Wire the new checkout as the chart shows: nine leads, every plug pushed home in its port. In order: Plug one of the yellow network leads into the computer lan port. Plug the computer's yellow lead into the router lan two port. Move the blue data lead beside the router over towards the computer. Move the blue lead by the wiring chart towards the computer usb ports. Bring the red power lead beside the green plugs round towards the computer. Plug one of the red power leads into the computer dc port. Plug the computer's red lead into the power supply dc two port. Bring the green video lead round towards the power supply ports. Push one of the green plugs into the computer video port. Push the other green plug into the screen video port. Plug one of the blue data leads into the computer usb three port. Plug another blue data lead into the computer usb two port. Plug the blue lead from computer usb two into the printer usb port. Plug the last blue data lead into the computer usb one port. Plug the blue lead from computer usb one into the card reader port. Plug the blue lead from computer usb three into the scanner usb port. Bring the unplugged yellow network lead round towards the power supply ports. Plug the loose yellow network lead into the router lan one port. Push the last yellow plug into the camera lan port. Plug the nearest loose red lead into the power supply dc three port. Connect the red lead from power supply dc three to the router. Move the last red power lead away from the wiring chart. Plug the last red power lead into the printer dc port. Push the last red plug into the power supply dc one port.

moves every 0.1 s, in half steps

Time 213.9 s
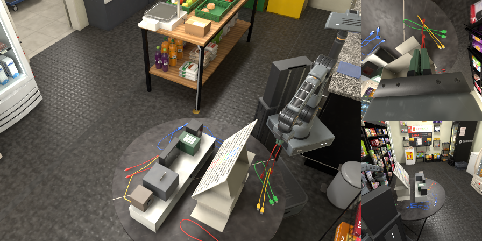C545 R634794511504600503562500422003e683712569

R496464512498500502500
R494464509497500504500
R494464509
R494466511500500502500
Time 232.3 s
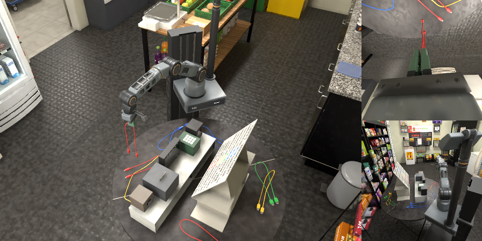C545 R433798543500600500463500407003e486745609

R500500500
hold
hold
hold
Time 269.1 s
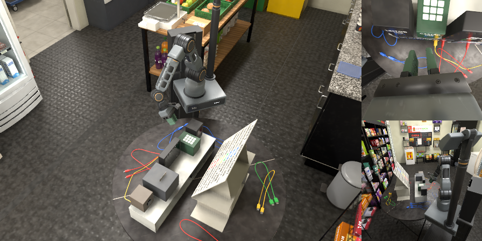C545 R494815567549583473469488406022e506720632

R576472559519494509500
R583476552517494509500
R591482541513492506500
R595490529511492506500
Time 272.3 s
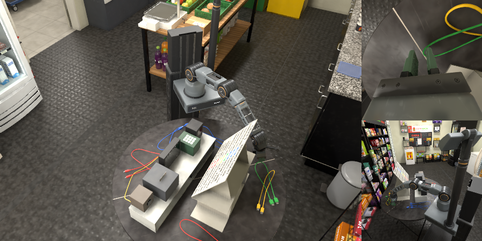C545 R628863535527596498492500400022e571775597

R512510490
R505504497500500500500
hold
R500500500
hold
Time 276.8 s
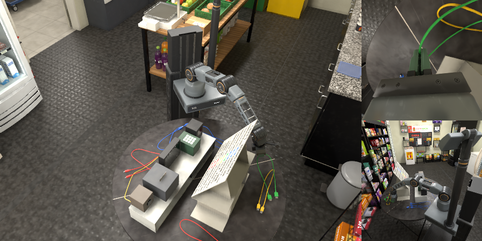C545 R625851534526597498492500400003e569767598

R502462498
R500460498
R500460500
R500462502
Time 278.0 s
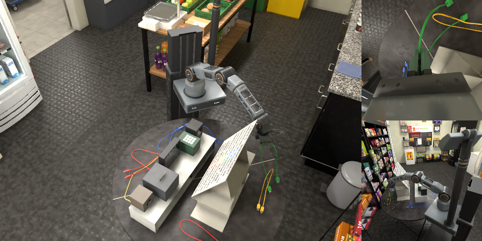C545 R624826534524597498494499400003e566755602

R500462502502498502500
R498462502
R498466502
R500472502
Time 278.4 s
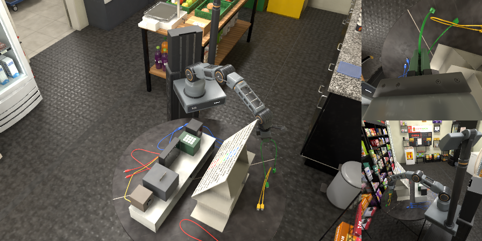C545 R624818534523597498494500400003e565752603

R500476500500498500500
R500480500
hold
hold
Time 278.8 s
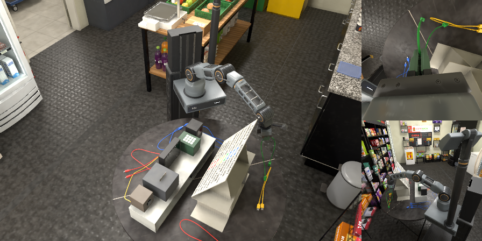C545 R624815534523597499495500400003e565752603

R500500500
hold
hold
hold
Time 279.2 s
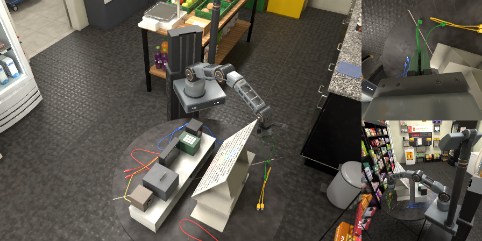C545 R624814534523597499495500400003e565752603

hold
R500492502500500502500
R500484502
R500476502
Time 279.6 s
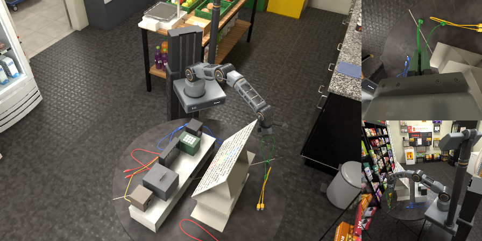C545 R624812535522597499495500400003e565751604

R502472500500502500500
R502468500
R502468500
R500468502500502502500
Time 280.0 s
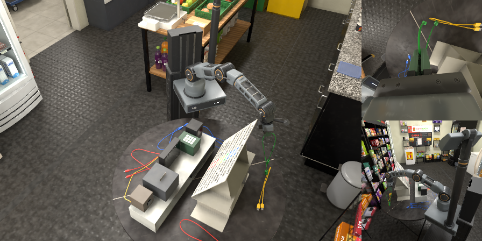C545 R624805535522598498494500400003e565750604

R499470504
R499470506
R497468506500502502500
R495470507
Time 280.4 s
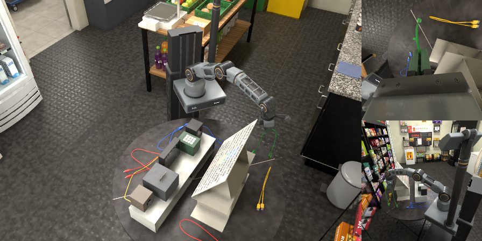C545 R624798536520598498493499400003e564748606

R492470509502502502500
R490472511502502502500
R490474511500502502500
R490474513499502504500
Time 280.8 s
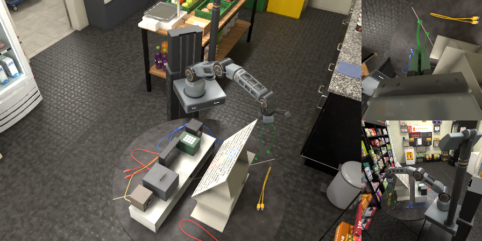C545 R622792538519598498491499400003e563745608

R490474513501502504500
R490474513502502502500
R490474513502504502500
R488474514
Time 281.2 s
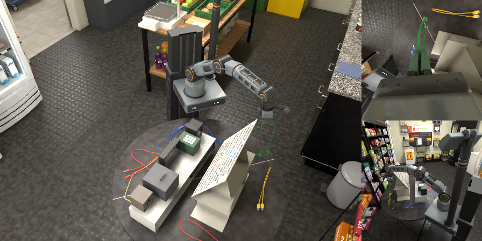C545 R620787541517599498489500401003e562741610

R490478513500502502500
R490478511499502504500
R490478511
R492480509500502502500
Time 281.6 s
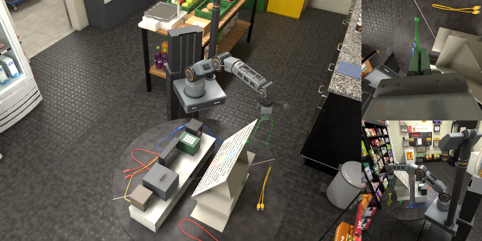C545 R618782544515599498488499401003e560738613

R493484507
R495492503
hold
hold
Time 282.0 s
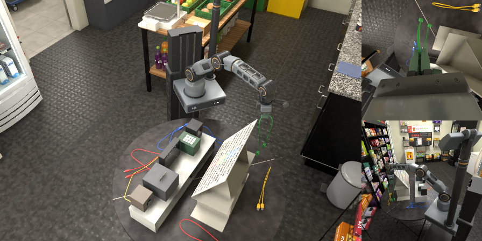C545 R617780544514599498487499401003e560736614

R500498500500502500500
hold
hold
hold
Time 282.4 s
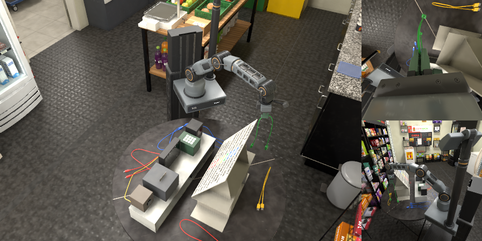C545 R617780544514599497486499401003e560736614

hold
R500500500
hold
hold
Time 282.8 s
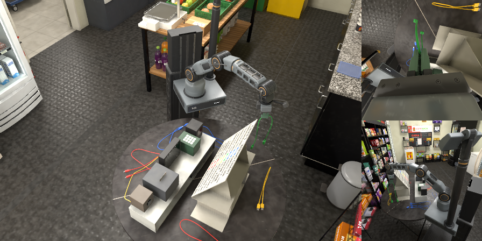C545 R617780544514599497486499401003e560736614

R491498507
R482494513500498500500
R473488518
R466488521502498502500
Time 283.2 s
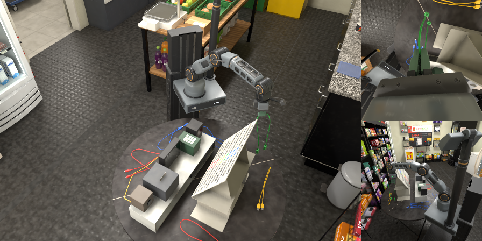C545 R612779548514599497487499401003e557732617

R462488524501496504500
R459486528
R457484529500498502500
R457484529500498502500
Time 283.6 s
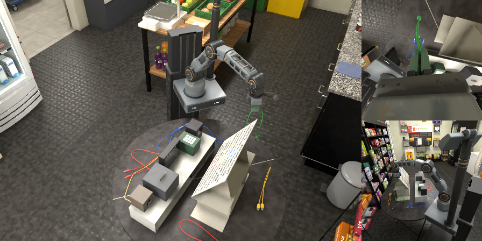C545 R603776554512599498489499401003e550725624

R459484530502496502500
R459484530502496502500
R459484528
R459482528502498502500
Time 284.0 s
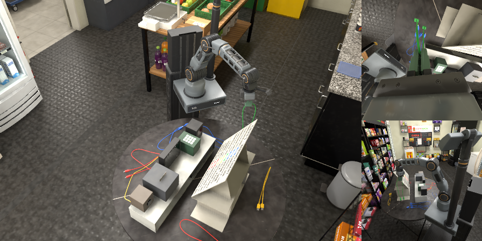C545 R594772560511599498492499400003e544719632

R459482528501496504500
R459484530
R459486530500498502500
R457486527500496502500
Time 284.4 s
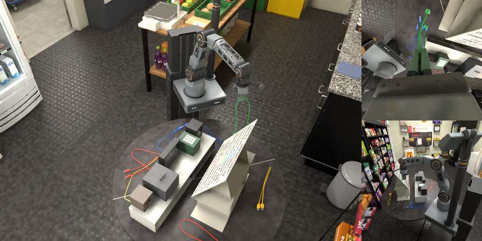C545 R585769567510600499494499400003e538716639

R455486527
R455488527502498502500
R455488525501498504500
R454486523499496504500
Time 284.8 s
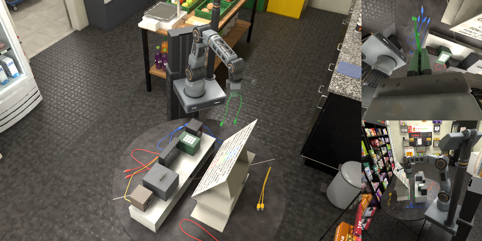C545 R575766573508600499496499400003e532713647

R452486523
R452488523502498502500
R454492523502496502500
R456494523
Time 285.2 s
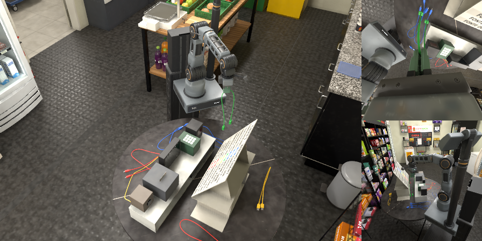C545 R564764578507600499499499400003e528712655

R454492523500498502500
R452492521
R450494518502496502500
R452494519
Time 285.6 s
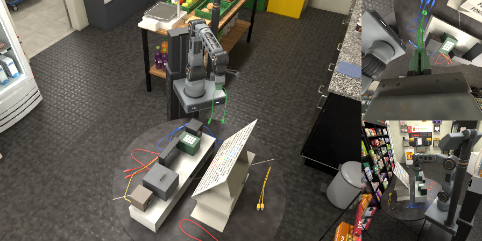C545 R554762583506600500501500400003e525712663

R452494521500498502500
R452494521499498504500
R452494521499496504500
R452496521
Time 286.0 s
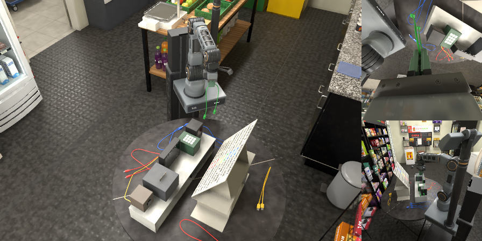C545 R543761588504600499503499400003e523713670

R450494520502498502500
R450494520502496502500
R450496518
R452496519500498502500
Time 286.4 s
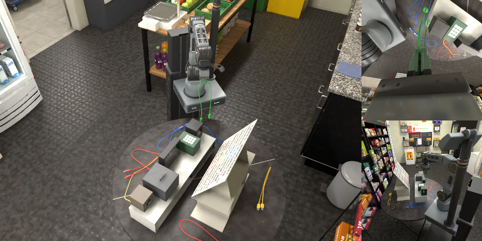C545 R532760592503600500505500400003e524714676

R472496512
R491498503
hold
hold
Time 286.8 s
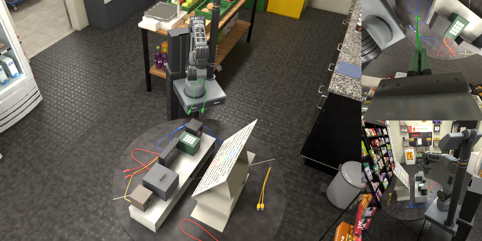C545 R529760593503600500506500400003e525714678

R479500507
R459500516500498502500
R450500518
R449502516500498502500
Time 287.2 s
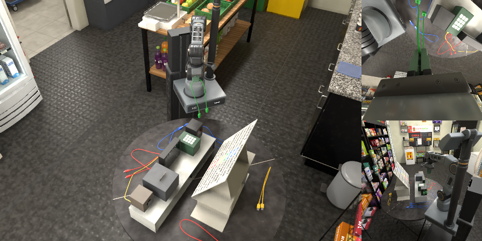C545 R521760596502600499507499400003e527715681

R447506514
R447506514502498502500
R449508512
R450510510500498502500
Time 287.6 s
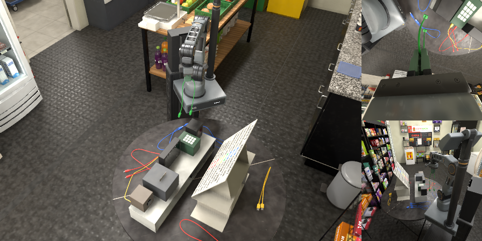C545 R509762599501600500508500400003e532716681

R450514510
R452516510
R452518508
R453520504500500502500
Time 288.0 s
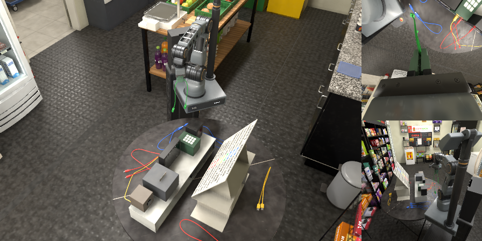C545 R498765602501600500509499400003e535715678

R453522504
R452522506
R452522506
R453524503
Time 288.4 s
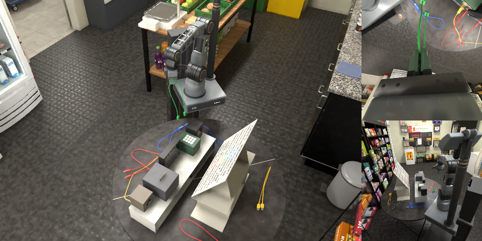C545 R488771603501600499509499400003e535714673

R451524502
R451522504
R453522504
R455522503
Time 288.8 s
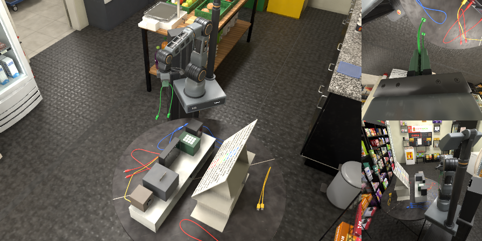C545 R477776604501600499509499400003e533713667

R455526503
R457530505
R463534502
R472540499
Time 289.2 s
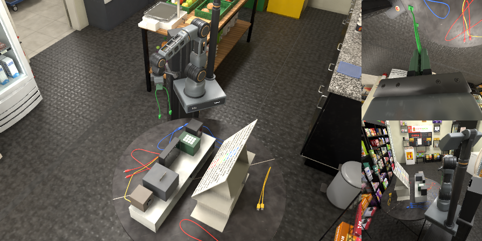C545 R468783604501600499509499400003e528712661

R482542497
R490542496
R496538499
R498532502
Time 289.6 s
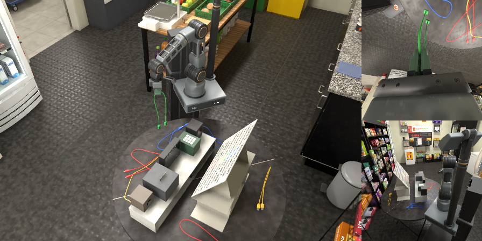C545 R466792604501600500509500400003e525712658

R498524500
R498518498
hold
R500502500
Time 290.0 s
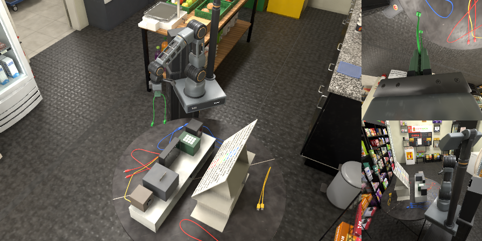C545 R466795604500600499509499400003e523712657

hold
hold
hold
hold
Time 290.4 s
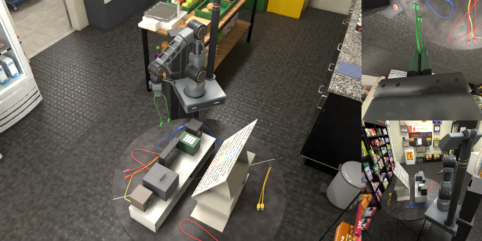C545 R466795604500600499509499400003e523712657

hold
R497508493
R494518487
R491526482500502500500
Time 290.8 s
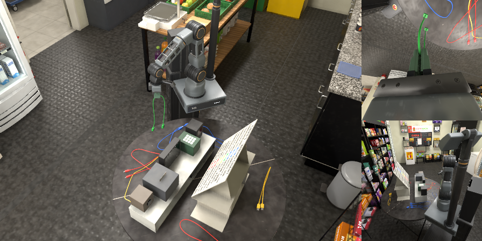C545 R465798602501600500508500400003e521712655

R489532480500504500500
R487534480500504500500
R487536478500506500500
R487536480
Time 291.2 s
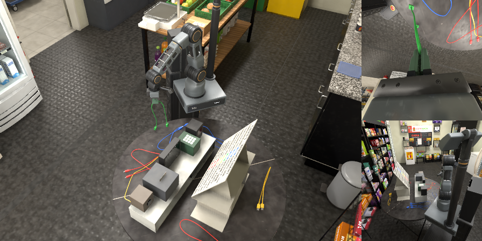C545 R462806597501600500505500400003e515714649

R487536480500504502500
R485534477500506502500
R485532477498506500500
R487532478498504500500
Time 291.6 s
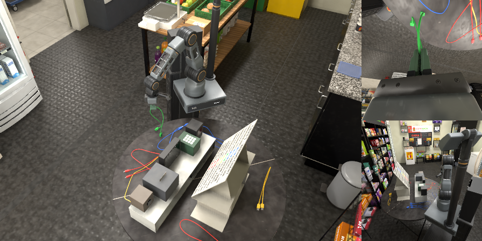C545 R458813593501600499501499400003e509716643

R487534478500506500500
R486534475500506500500
R484534475500506500500
R484532475500508500500
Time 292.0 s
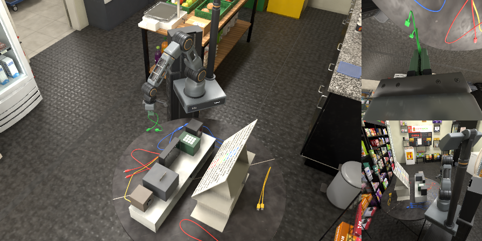C545 R455821587501600500496500400003e503719636

R484530475500508500500
R484530475500508500500
R484530473500506500500
R484530471498506502500
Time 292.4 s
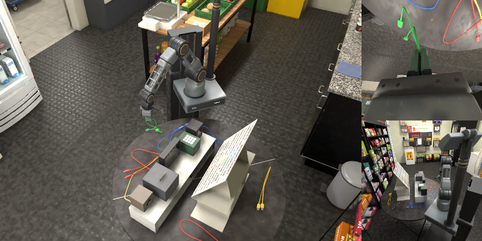C545 R451828581501600500490500400003e497724629

R484530473498508502500
R482528475500508500500
R482528475500508500500
R486530475500508500500
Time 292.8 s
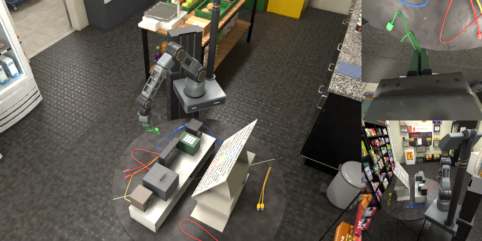C545 R447835576500600500484500401003e492729624

R488530474500508500500
R484530473500508500500
R484530475500508500500
R484530473498508500500
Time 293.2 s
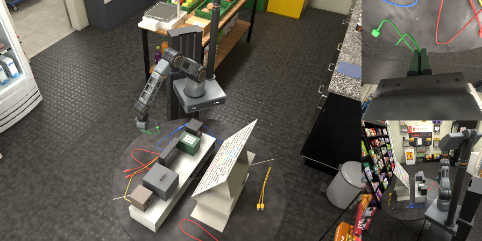C545 R444842570501600500478500403003e488736618

R482528473498506502500
R482530473500506502500
R486530473500508500500
R486532473500508500500
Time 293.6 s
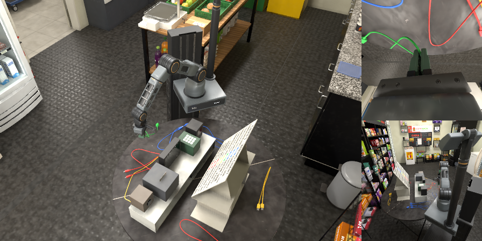C545 R440848564501600500472500404003e484743613

R484532475500508500500
R484532475500508500500
R484532473498506500500
R484532475498506502500
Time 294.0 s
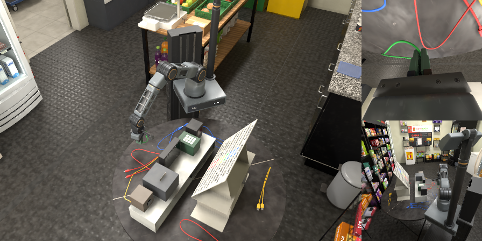C545 R437856558501600500467500406003e481752608

R484532475500506502500
R486534475500506500500
R488534476500506500500
R489532480500506500500
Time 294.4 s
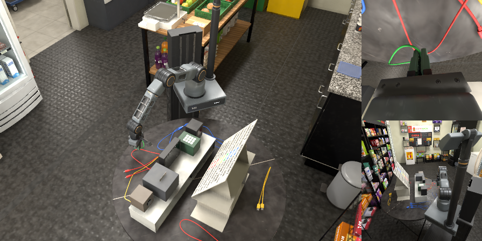C545 R433863553501600500462500407003e478761604

R489532480500506500500
R491530482498506500500
R492524485498504502500
R494518489500504502500
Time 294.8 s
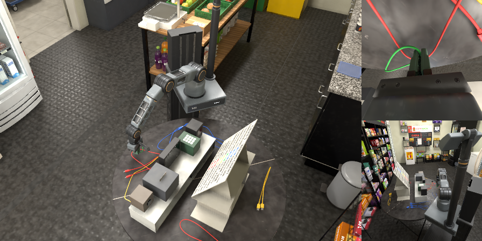C545 R431869549500600499459500409003e477770602

R495514491
R497508495
hold
hold
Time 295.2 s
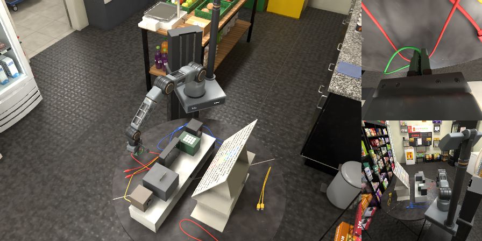C545 R431871548500600500458500409003e476773601

hold
hold
hold
hold
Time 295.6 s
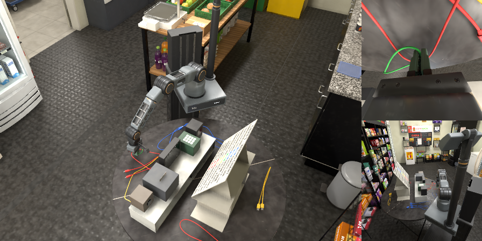C545 R431871548500600500458500409003e476772601

hold
hold
hold
hold
